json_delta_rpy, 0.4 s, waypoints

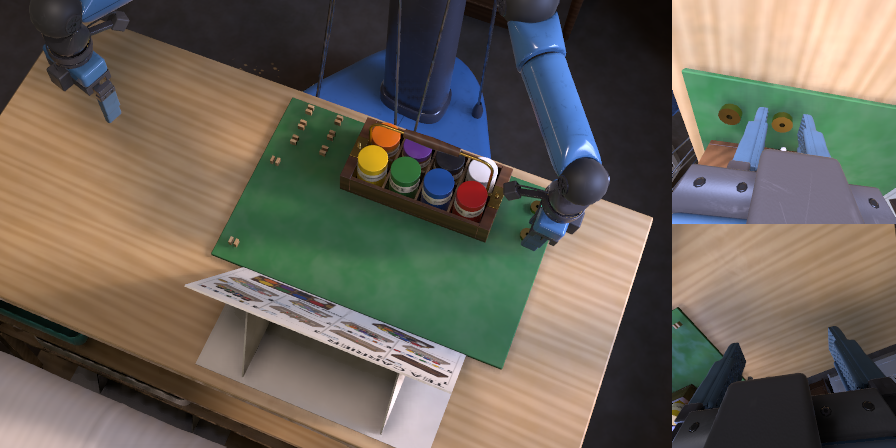R 602 -302 233, 0 0 -100, -20 -98 0, 94. L 378 443 37, 2 -17 -99, 100 10 0, 36. Base. Camera 1191 489 1614, -38 -21 -90, -48 88 0

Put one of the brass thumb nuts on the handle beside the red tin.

{"right": {"position": {"x": 0.1, "y": 0.1, "z": 0.0}}, "left": {"position": {"x": 0.4, "y": -0.2, "z": -12.9}, "rotation": {"roll": 0.1, "pitch": 0.0, "yaw": 0.0}}, "base": {"forward": 0.2, "left": -0.1, "turn_left": 0.0}}
